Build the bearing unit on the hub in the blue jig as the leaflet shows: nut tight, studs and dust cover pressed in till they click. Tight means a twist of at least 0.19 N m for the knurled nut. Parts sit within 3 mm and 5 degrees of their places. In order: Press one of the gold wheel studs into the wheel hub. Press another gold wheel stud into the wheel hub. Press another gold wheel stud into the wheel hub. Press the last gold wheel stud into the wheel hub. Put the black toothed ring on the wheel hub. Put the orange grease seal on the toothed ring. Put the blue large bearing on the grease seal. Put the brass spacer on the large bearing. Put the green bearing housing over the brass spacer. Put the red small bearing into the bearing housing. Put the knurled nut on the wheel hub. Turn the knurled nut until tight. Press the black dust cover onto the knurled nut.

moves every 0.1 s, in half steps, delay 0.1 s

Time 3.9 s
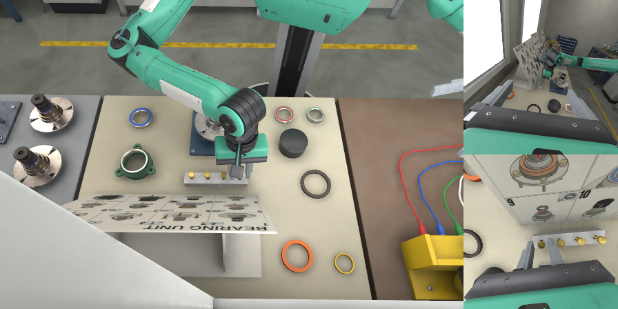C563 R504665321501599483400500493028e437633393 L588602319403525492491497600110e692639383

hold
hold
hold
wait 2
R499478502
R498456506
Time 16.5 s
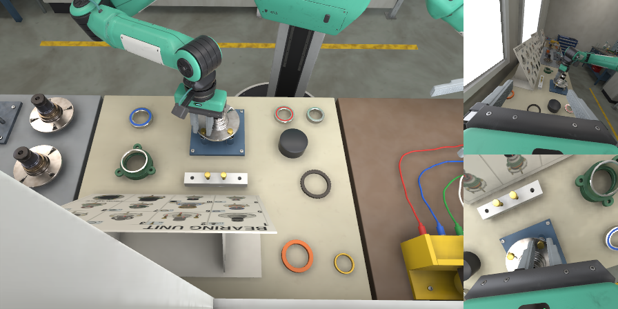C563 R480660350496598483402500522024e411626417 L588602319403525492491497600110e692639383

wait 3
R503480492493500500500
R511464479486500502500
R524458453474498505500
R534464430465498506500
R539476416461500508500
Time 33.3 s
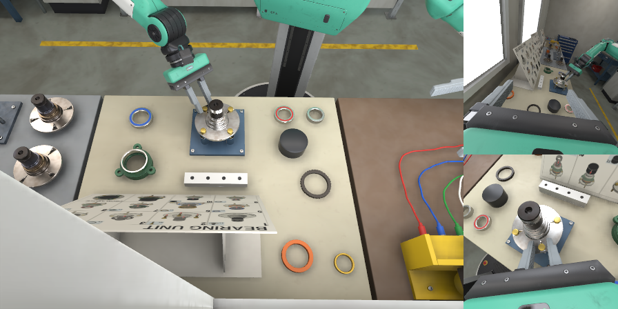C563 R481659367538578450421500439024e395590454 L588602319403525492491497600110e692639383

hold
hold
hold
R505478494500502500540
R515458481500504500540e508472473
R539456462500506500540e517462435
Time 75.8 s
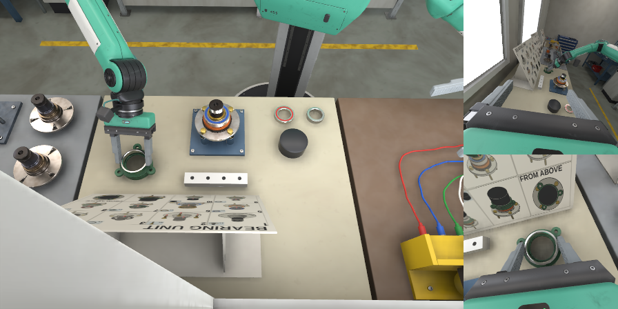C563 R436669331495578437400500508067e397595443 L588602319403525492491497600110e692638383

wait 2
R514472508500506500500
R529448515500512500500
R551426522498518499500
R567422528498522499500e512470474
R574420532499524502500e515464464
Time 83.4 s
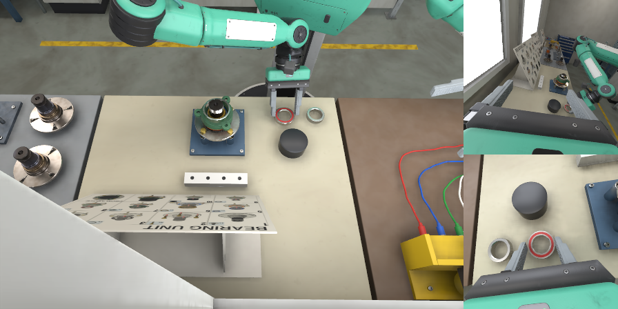C563 R537673372503583444400500494057e452595378 L588602319403525492491497600110e692638383

hold
R486472495500498500500
R469444488500496500500
R447424480500494497500e419428554
R433418476500492497500e406424574
R423418472500492500500e400428587
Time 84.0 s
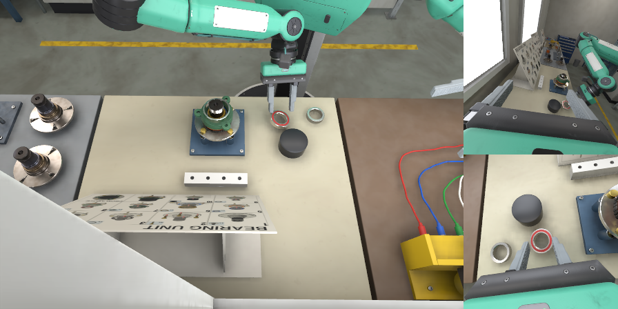C563 R533666370504583444400500492046e443586384 L588602318403524492491497600110e692638383

R502502504500500500500e505504496
hold
hold
hold
hold
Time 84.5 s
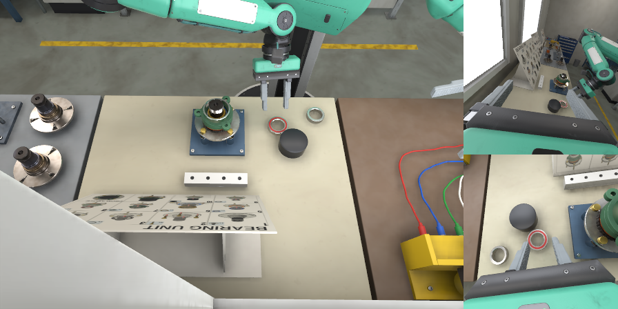C563 R528660367506583445400500490046e438582388 L589603318403524492491496600110e692638383

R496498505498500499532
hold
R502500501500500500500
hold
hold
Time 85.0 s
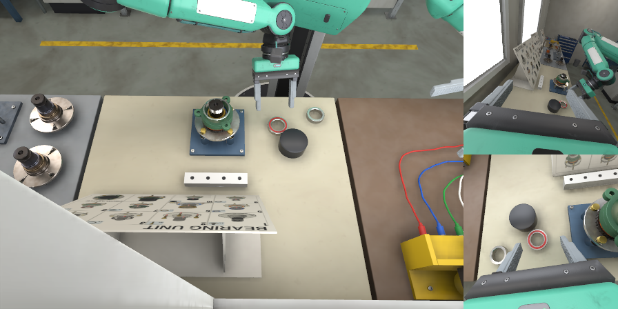C563 R527660368506583444400501490078e438582388 L588602319403525492491497600110e692638383

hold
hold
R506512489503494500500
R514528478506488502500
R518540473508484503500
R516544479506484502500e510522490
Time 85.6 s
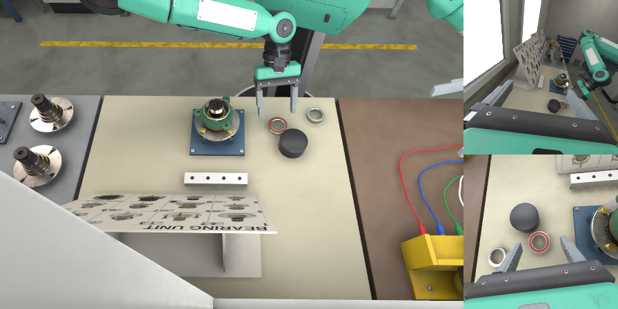C563 R530663365508584447401500485078e438584387 L588602319403525492491497600110e692638383

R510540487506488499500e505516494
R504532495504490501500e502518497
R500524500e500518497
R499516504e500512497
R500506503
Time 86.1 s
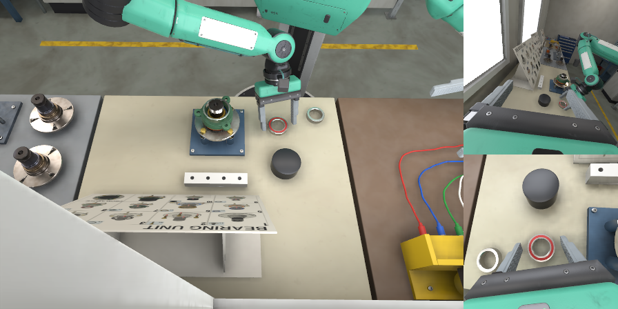C563 R532673362512587452403500476078e440589385 L588602319403525492491497600110e692639383

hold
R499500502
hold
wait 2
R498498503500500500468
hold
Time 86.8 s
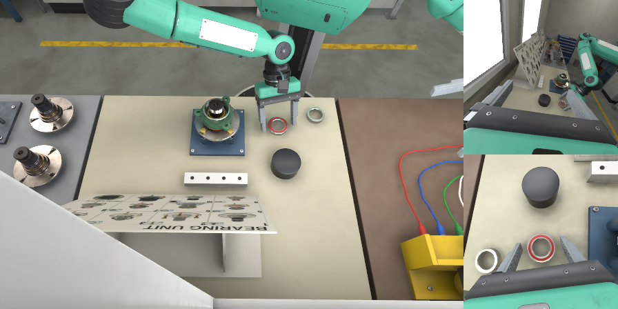C563 R532673362512587451403500476078e440589385 L588602319403525492491497600110e692638383

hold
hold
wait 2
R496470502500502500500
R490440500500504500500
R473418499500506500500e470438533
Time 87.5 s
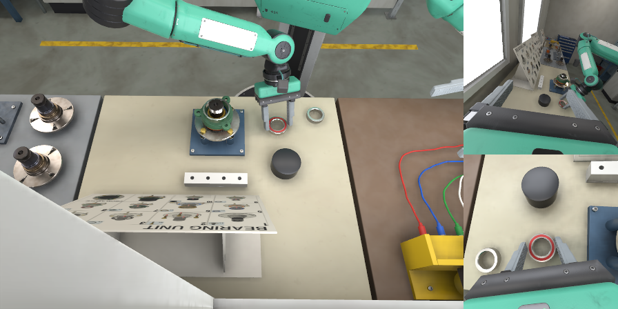C563 R531672362511587452403500477057e439588386 L588602318403525492491497600110e692638383

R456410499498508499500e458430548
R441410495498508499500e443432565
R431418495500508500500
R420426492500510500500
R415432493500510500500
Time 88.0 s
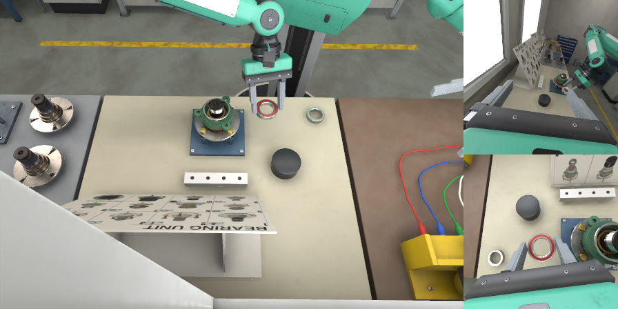C563 R519650361509587451401500483057e427572399 L588602319403524492491497600110e692638383

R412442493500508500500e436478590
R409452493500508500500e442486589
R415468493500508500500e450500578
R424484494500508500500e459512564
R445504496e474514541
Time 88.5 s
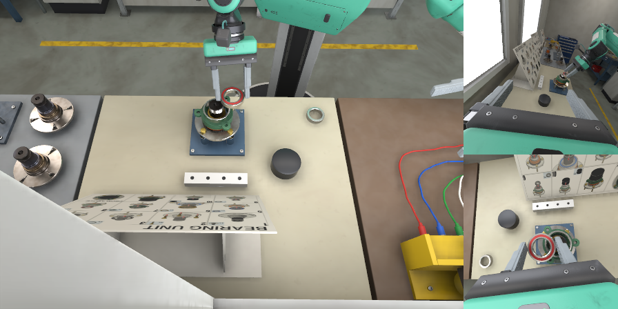C563 R497636358505587450400500490057e411567422 L588602319403524492491497600110e692638383

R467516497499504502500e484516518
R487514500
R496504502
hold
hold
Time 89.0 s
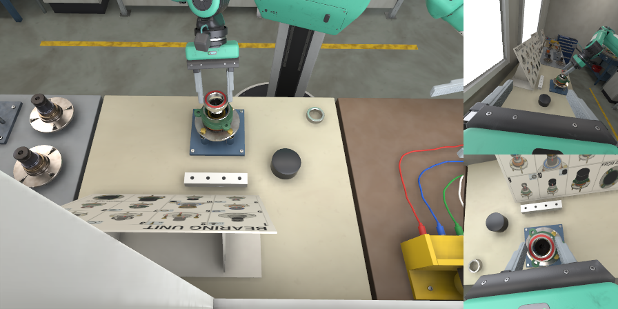C563 R489639357503587450400500493057e407570428 L588602318403525492491497600110e692638383

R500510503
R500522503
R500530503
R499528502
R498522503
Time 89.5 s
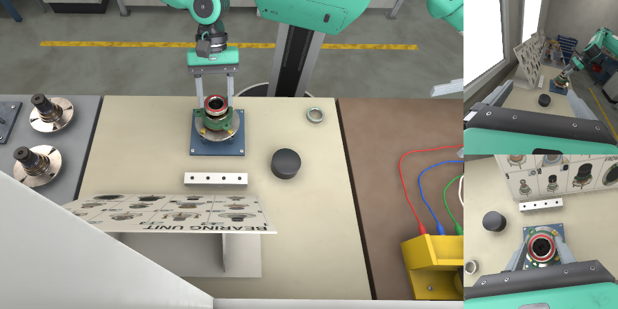C563 R489642357503587450400500493057e407573427 L588602319403525492491497600110e692638383

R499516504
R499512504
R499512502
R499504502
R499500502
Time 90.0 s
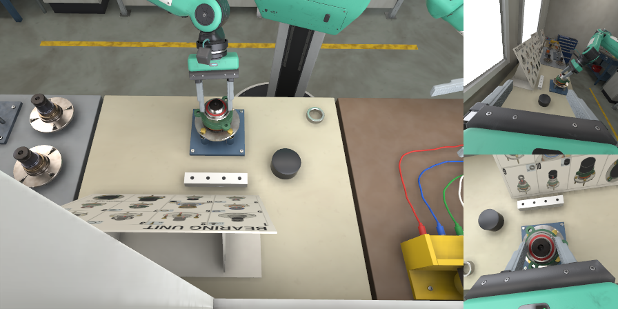C563 R489647357503586450400499493057e407576425 L588602319403525492491497600110e692638383

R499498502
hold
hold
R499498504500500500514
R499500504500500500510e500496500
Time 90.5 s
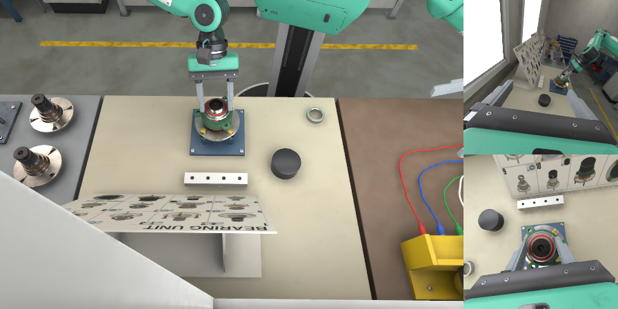C563 R489647357503587450400500493057e407576425 L588602319403525492491497600110e692638383

Re504494498
R499498502
hold
hold
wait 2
R506476505502494501500
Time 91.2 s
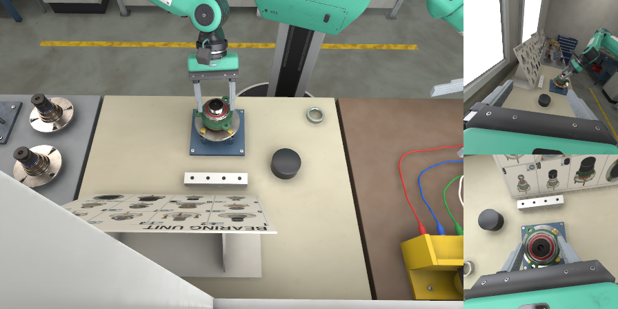C563 R489647357503587450400500493067e407575425 L588602319403525492491497600110e692638383

R518456506505486504500
R549456512510476507500
R578472520516468509500e551456443
R597490521517462511500e566460424
R603504523517460511500e573472418
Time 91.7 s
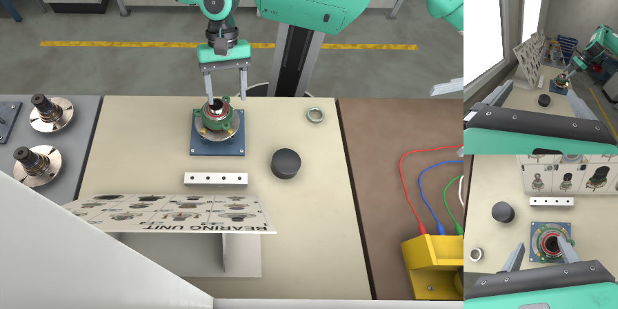C563 R496640359506589455402497481067e412567420 L588602319403525492491497600110e692638383

R602516525517460511500
R599522525517462511500
R597526524516462509500
R596532526516460509500
R595534525516460509500e596512427
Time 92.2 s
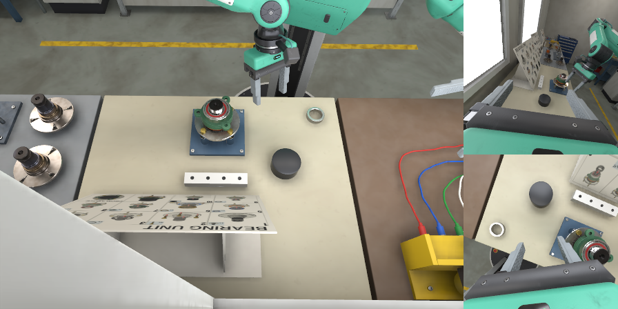C563 R525644365509596475417493445067e433564398 L588602319403525492491497600110e692638383

R593536523517462511500
R590538524516462512500
R586540523516464509500
R573540520514468508500
R559536518512472507500
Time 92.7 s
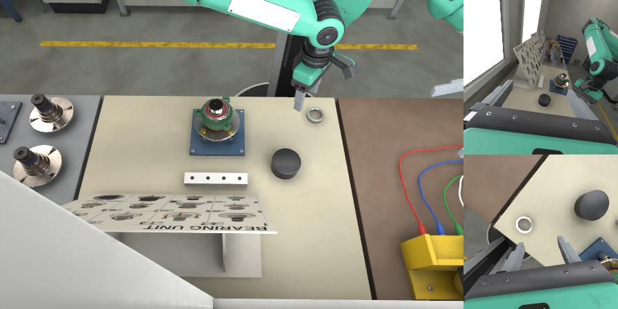C563 R549654370504600492442496419067e459569381 L589602319403525492491497600110e692638383

R540532513508478506500
R526526509505484504500
R511516506
hold
hold
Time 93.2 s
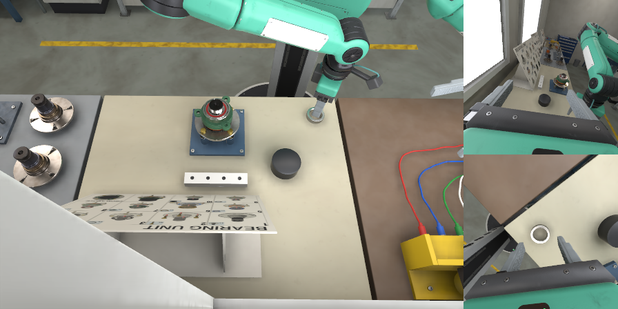C563 R559662373500600500457500410067e471576375 L588602319403525492491497600110e692638383

hold
R499522504500500500503
R498544506
R498552506
R498544503
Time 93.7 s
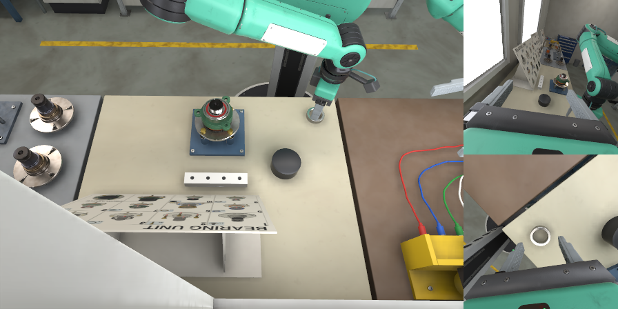C563 R559667373500600500457500410070e472579374 L588602319403525492491497600110e692638383

R499534504
R499524504
hold
hold
hold
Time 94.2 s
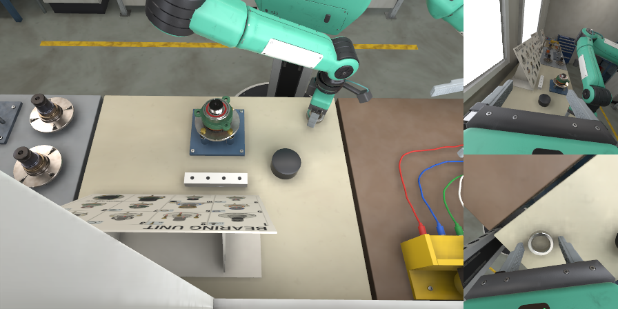C563 R559675374500600500457500410070e473583373 L588602319403525492491497600110e692638383

R499500502500500500468
R499502502
hold
hold
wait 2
R483478499500494500500
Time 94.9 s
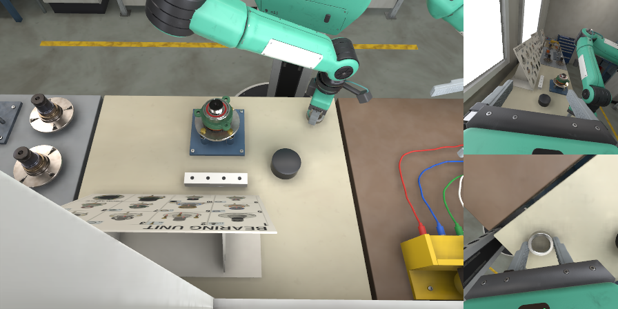C563 R559675373500600500457500410049e473583372 L588602319403525492491497600110e692638383

R464456495500488500500e461468515
R440442489500484500500
R424438487500482500500
R415438486500480500500
R412442483500480500500
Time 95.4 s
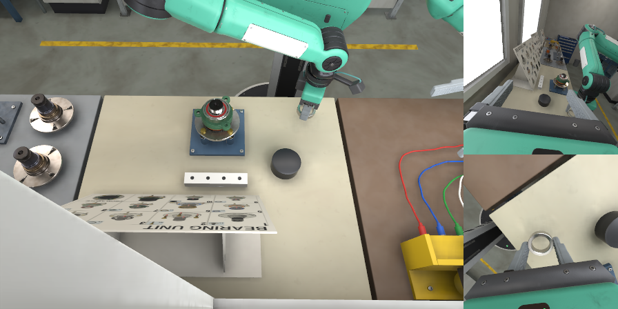C563 R551666372500600500465500406049e461576377 L588602319403524492491497600110e692638383

R411444482500480500500
R409446483500480500500
R409446483500478500500
R408450485500478500500e425484558
R407452484499480502500
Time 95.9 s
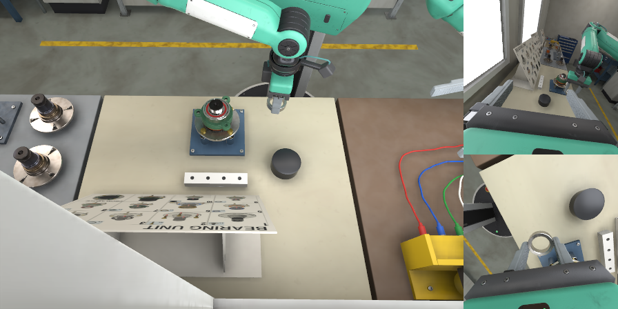C563 R525650366501600500485500401049e438571391 L588602319403525492491497600110e692638383

R405454483499480502500
R405460483500480500500
R406464481500480500500
R414474484499482502500
R427486487499484502500
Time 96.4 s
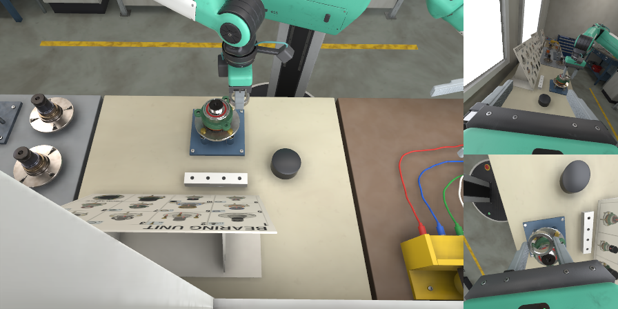C563 R501640361501600500504500400049e420570408 L588602319403525492491497600110e692638383

R449502491500488500500
R470514497500492500500e487510513
R486514499
hold
hold
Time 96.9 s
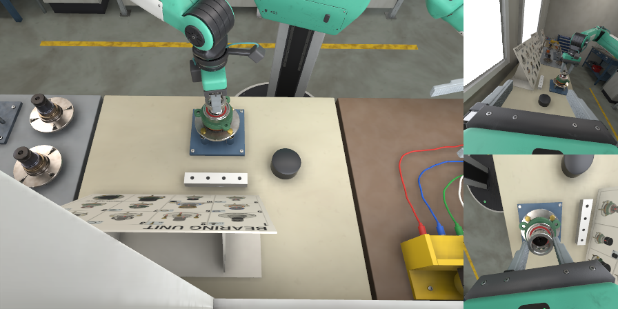C563 R489640359501600500514500401049e414573414 L588602319403525492491497600110e692638383

hold
R499502504
R501506506
R501512506
R499514504
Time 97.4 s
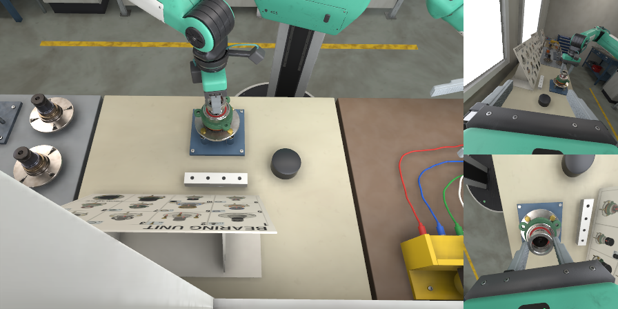C563 R489641359500600500513500401049e414573414 L588602319403525492491497600110e692638383

R498518503
R498520503
R500514503
hold
hold
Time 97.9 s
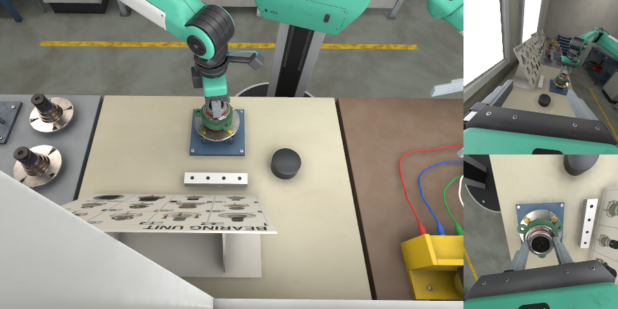C563 R489645359501600500513500401049e414575414 L588602319403525492491497600110e692638383

hold
R498500503500522500500
R498500503500548500500
R498500503500576500500e506486499
R499500502500594500500
R499500502503602500500
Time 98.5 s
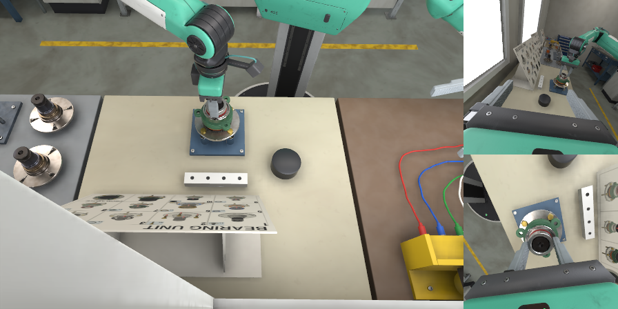C563 R489645359501600500483500402049e414574414 L588602319403525492491497600110e692638383

R499500502503604500500e510482497
R499500502503604500500
R499500502502604501500
R499500502500606500500
R499500502500604500500e507480500
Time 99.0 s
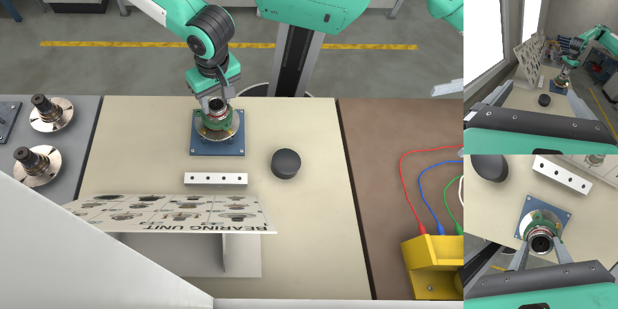C563 R489645360500600500411500455049e416570414 L588602319403525492491497600110e692638383

R497500500500602500500
R497500500500604500500
R497500500503604500500e510478500
R497500500503604500500
R496500502502604501500
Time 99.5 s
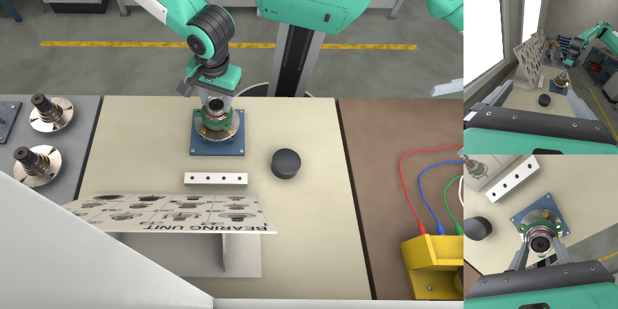C563 R489645360501600500407501537049e418564414 L589602319403524492491497600110e692638383

R496500502500604503500
R496500502500604503500e516472499
R496500502502606501500
R496500502502606501500
R496498502503598502500e517474498
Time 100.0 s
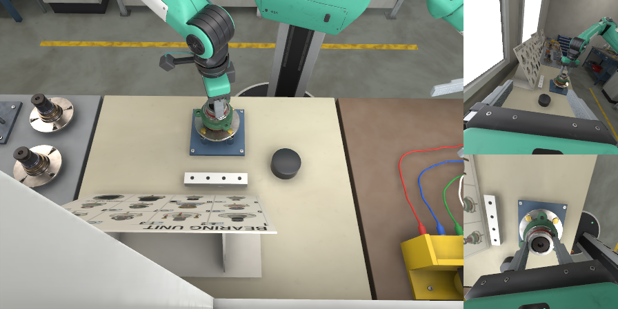C563 R489646359501600499483501599049e420558415 L589602319403524492491497600110e692638383

R496498502503562502500
hold
R496498502501504498500
hold
hold
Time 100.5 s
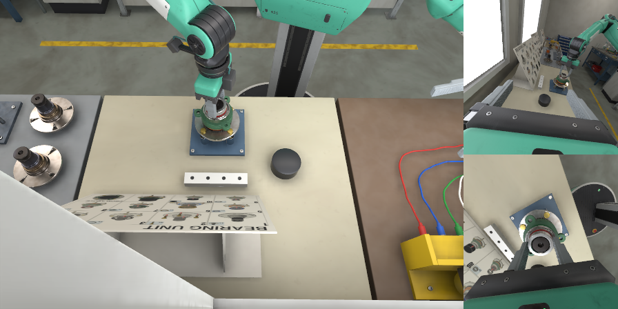C563 R489646359501600499530500595049e422555415 L588602319403525492491497600110e692638383

R498498503500500500500
hold
hold
hold
R498498503500500500500
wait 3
R498498503500498500514
R498498503500492500510
R496500502502482501500
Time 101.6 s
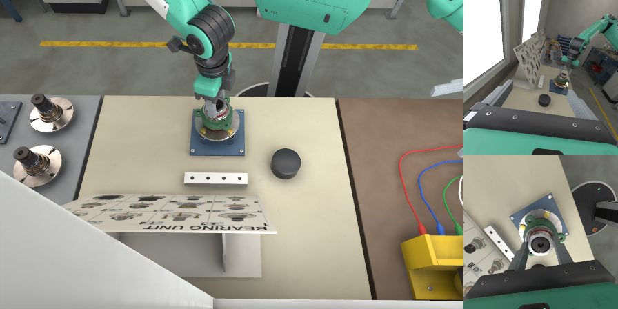C563 R489646359501600499530500595049e422555415 L588602319403525492491497600110e692638383

R496500502500458500500
R499498502500432500500
R499498504500408500500
R500498503498392499500e488526496
R500500503497386500500
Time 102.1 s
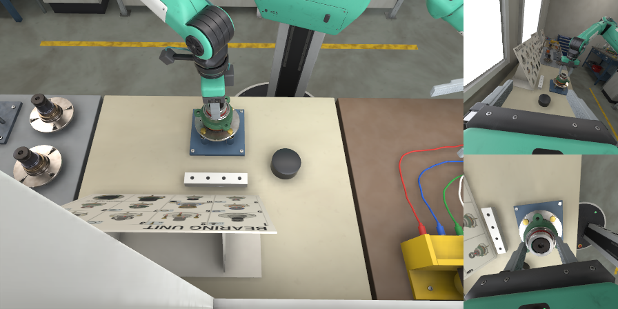C563 R489646359501600500485500599059e420559415 L588602319403525492491497600110e692638383

R499498502497386500500
R499498504498386499500
R498498503498386499500e488526499
R498500503498386499500
R499498502498386499500e495518496
